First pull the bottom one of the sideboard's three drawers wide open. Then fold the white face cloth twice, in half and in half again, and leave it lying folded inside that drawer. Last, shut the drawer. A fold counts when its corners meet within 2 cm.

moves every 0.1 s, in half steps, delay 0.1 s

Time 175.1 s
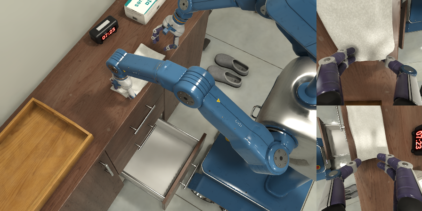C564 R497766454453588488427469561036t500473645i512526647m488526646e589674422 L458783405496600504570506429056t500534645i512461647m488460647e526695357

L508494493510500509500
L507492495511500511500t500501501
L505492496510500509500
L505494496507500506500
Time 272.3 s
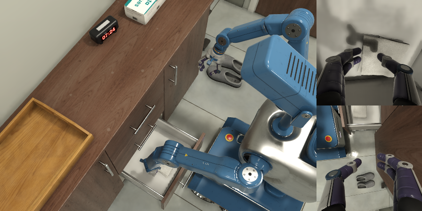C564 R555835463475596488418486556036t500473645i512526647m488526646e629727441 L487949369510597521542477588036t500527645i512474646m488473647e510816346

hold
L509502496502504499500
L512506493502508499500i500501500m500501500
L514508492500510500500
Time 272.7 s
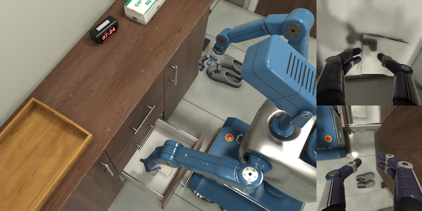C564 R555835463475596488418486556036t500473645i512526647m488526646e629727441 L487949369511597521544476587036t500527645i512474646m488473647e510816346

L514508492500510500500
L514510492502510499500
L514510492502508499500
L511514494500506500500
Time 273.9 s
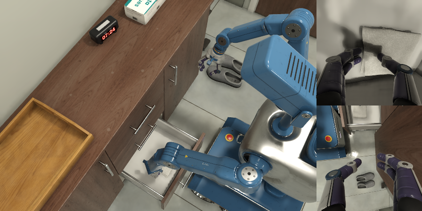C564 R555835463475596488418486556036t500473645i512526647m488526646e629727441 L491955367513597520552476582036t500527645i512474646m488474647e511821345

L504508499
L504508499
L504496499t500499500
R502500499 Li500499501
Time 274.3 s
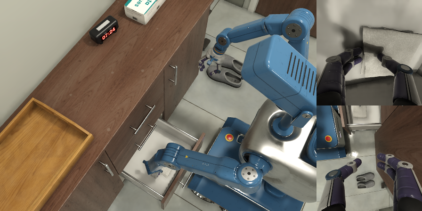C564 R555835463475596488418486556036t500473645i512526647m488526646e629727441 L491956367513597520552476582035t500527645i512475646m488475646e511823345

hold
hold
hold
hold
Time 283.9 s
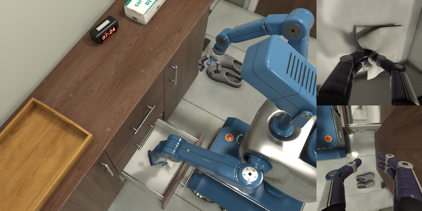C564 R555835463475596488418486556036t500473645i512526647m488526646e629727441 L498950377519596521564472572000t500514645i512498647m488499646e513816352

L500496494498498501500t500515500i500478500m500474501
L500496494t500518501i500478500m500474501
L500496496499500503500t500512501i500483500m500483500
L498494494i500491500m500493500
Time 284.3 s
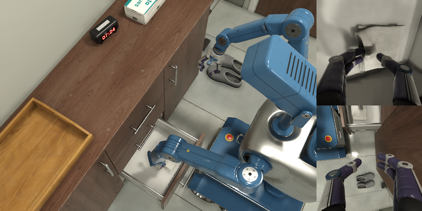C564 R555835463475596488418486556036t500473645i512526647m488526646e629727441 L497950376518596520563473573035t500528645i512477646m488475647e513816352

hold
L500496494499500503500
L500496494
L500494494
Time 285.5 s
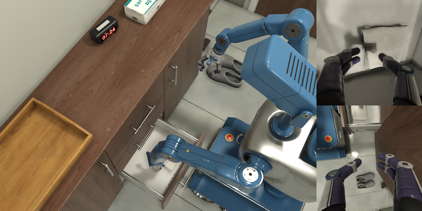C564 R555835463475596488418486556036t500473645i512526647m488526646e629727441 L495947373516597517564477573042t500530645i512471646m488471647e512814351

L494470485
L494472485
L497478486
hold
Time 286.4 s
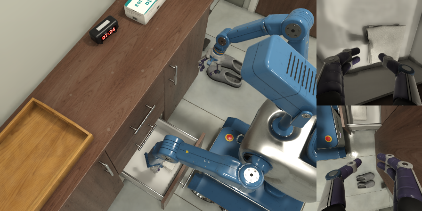C564 R555835463475596488418486556036t500473645i512526647m488526646e629727441 L493941370516597517565477572042t500530645i512471646m488471647e509806348

L514470491502534510500t500488500i500512500m500512500
L515470490502538510500t500498499i500502499m500502499
L514476491501532508500t500493497i500505498m500506498
L511480494502524506500t500498500i500501500m500502500
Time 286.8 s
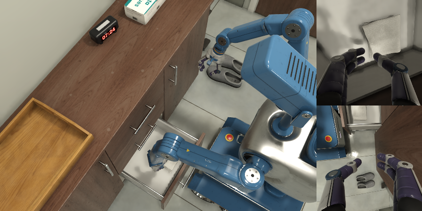C564 R555835463475596488418486556036t500473645i512526647m488526646e629727441 L495936368513598515581481555018t500518645i512482646m488483647e509800348

L507488495501514504500t500492498i500506499m500506499
Lt500489496i500509497m500509497
Lt500501501i500502501m500501501
Lt500501501i500500501m500501501
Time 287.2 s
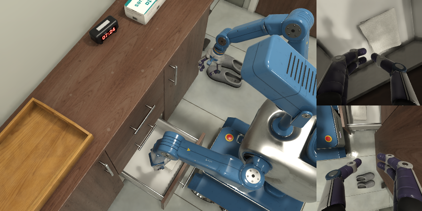C564 R555835463475596488418486556036t500473645i512526647m488526646e629727441 L495933367511598513588484545005t500510643i512488645m488488645e509797348

Lt500506503i500496502m500496502
L506498500501502502500t500504502i500498501
L506494500501508504500
L507488497502518506500
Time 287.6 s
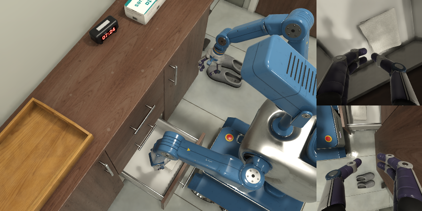C564 R555835463475596488418486556036t500473645i512526647m488526646e629727441 L496933367511598513588484545010t500514645i512486646m488487646e509797348

L509482495502528506500
L511476494503534507500
L516472492502542512500
L518468491503550514500
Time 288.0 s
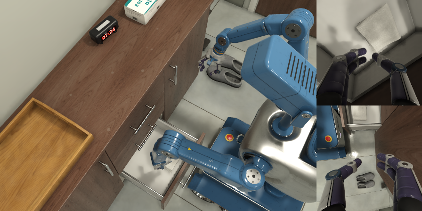C564 R555835463475596488418486556036t500473645i512526647m488526646e629727441 L496930367509599513596488527012t500515646i512486646m488486646e510793348

L521466488501556513500
L526464484499562513500
L529464480497566514500
L533462479495568515500
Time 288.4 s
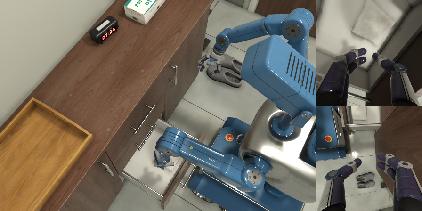C564 R555835463475596488418486556036t500473645i512526647m488526646e629727441 L499922364504599510599498486012t500515646i512486646m488486646e511784348

L538462475494568513500
L539462472492568512500
L537466473492564512500
L535466474489562511500
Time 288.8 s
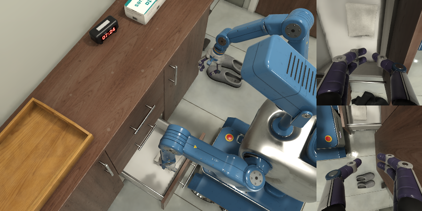C564 R555835463475596488418486556036t500473645i512526647m488526646e629727441 L503913359498600505579505439012t500515646i512486646m488486646e513774346

L533468475488556507500
L531474475489548504500
L528478477491540504500
L523482483491532504500
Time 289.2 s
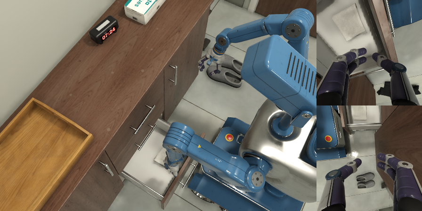C564 R555835463475596488418486556036t500473645i512526647m488526646e629727441 L507905353493600500546503411012t500515646i512486646m488486646e516766345

L518488487493524503500
L516496492496512501500
hold
L510502498
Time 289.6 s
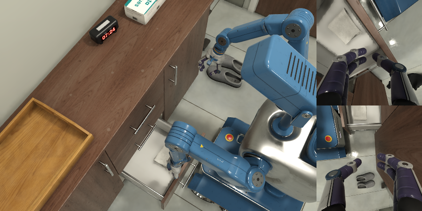C564 R555835463475596488418486556036t500473645i512526647m488526646e629727441 L509902351491600497529500404012t500515646i512486646m488486646e518763344

hold
hold
hold
hold
hold
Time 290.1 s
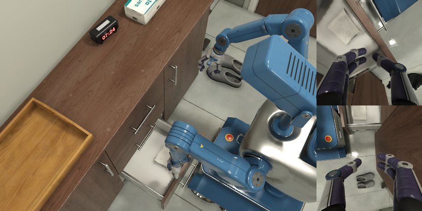C564 R555835463475596488418486556036t500473645i512526647m488526646e629727441 L510902350491600497530500404012t500515646i512486646m488486646e518763344

L508504499
hold
hold
hold
L514498491497516503500
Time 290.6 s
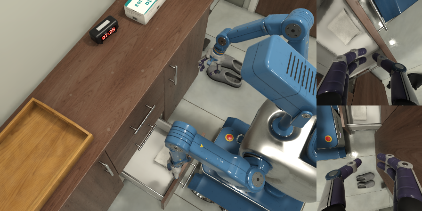C564 R555835463475596488418486556036t500473645i512526647m488526646e629727441 L509902350491600497530500404012t500515646i512486646m488486646e518763344

L520496480493530503500
L525496471490538502500
L528496468487544501500
L531498463485550499500
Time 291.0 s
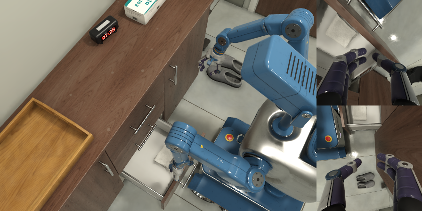C564 R555835463475596488418486556036t500473645i512526647m488526646e629727441 L512902347489599494511496401012t500515646i512486646m488486646e518762343

L532500460482552498500
L532502460481548496500
L530504461481544496500
L526504467483540496500
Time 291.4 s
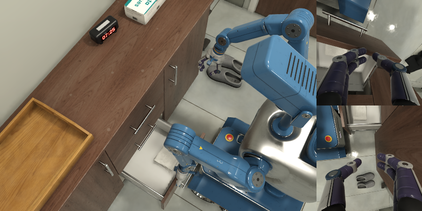C564 R555835463475596488418486556036t500473645i512526647m488526646e629727441 L518901339487598487474484405012t500515646i512486646m488486646e517763342

L523506470485532495500
L516512479490522497500
L513520484493516498500
L506528493496508500500
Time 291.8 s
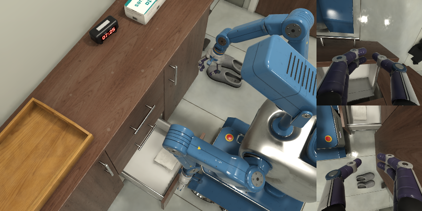C564 R555835463475596488418486556036t500473645i512526647m488526646e629727441 L522903333486597481451477416012t500515646i512486646m488486646e515767343

L502534499
L498542501
L498546501
L497548503
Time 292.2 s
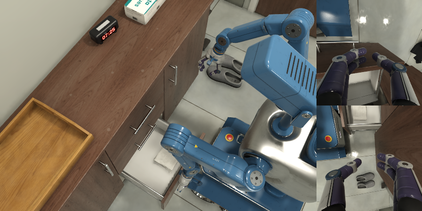C564 R555835463475596488418486556036t500473645i512526647m488526646e629727441 L522910332486597480448475418012t500515646i512486646m488486646e513775347

L495544504
L488532509
L480520514
L473506519503502501500
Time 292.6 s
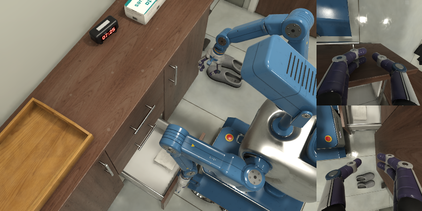C564 R555835463475596488418486556036t500473645i512526647m488526646e629727441 L520920333486597479448475418012t500515646i512486646m488486646e512784350

L467500521506502504500
L451498529513500512500
L446498533520500520500
L439496536529502525500m500498501
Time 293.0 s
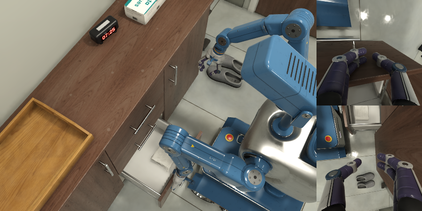C564 R555835463475596488418486556036t500473645i512526647m488526646e629727441 L513921338483597485447478418011t500515646i512486646m488487646e512784349

L437494537531504527500
L435494538534504528500m500498501
L436494539534504528500m500498500
L436494539534506528500
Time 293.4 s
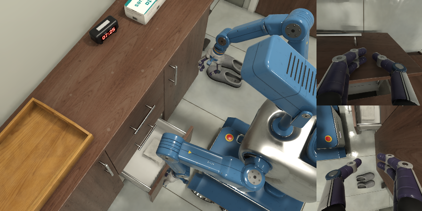C564 R555835463475596488418486556036t500473645i512526647m488526646e629727441 L501921346466594506448486415012t500515646i512486646m488487647e508786341

L434496540534506528500
L435496538533504524500m500497501
L437494537529504521500
L443492535518502514500
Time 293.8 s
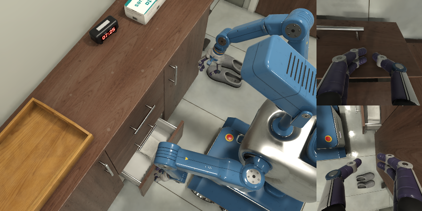C564 R555835463475596488418486556036t500473645i512526647m488526646e629727441 L488921354450582528447496415012t500515646i512486646m488487646e505793335

L448492533
L448492533504500505500
L450492532
L452492531m500497502
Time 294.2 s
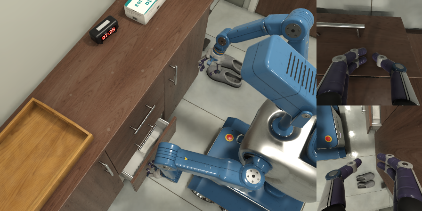C564 R555835463475596488418486556036t500473645i512526647m488526646e629727441 L477921361446577534446500416012t500515646i512486646m488487646e505795337

L454490530
L451490529m500496502
L453492529
L461492526
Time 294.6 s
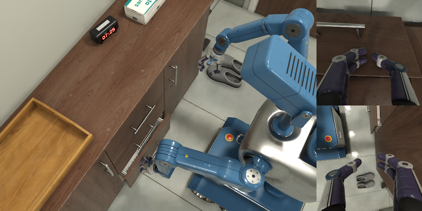C564 R555835463475596488418486556036t500473645i512526647m488526646e629727441 L467921367446577535446500416012t500515646i512486646m488486647e506795341

L469492520
L481492512
L489492506
Lm500496502
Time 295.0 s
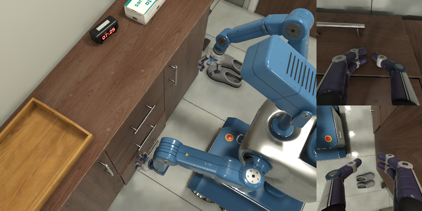C564 R555835463475596488418486556036t500473645i512526647m488526646e629727441 L463921370446577535446500416012t500515646i512486646m488487647e507795342

hold
Lm500495502
L491492505
L486492508
L485492510
L485492510
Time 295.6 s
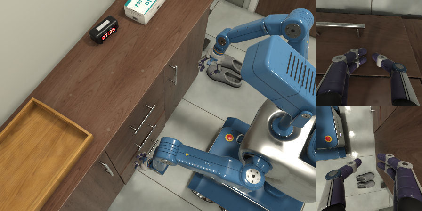C564 R555835463475596488418486556036t500473645i512526647m488526646e629727441 L462921371446577535446500416012t500515646i512486646m488486647e507795342

L486492509
L486492509m500495501
L486492509
L483492511m500494502
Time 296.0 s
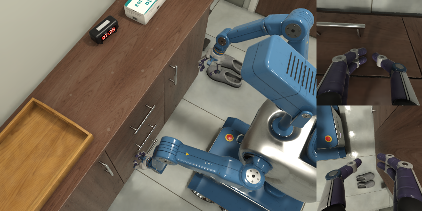C564 R555835463475596488418486556036t500473645i512526647m488526646e629727441 L460921372446577535446500416012t500515646i512486646m488487646e507796342

L502496499500500500500
L501494497501500502500m500493503
L501496497
Lm500498501
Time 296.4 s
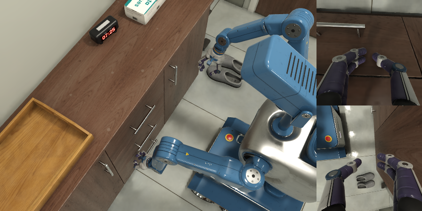C564 R555835463475596488418486556036t500473645i512526647m488526646e629727441 L461921371446577535445500416013t500515646i512486646m488484647e507796342

Lm500499501
L500496500
L502494499501498502500t500505500i500495500m500495500
L517490489t500517500i500483500m500481499
L534486476503500501500t500518500i500482500m500477498
R504498499 L546480470m500487499
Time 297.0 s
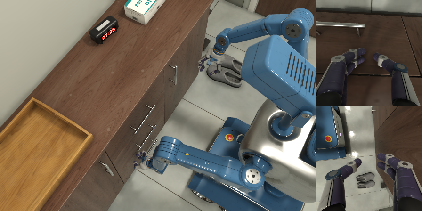C564 R555835463475596488418486556036t500473645i512526647m488526646e629727441 L462920371445576535446499416025t500521646i512481647m488478648e507795342

L548474469500500500500m500497500
L550464468m500502500
L550456468
L546456470
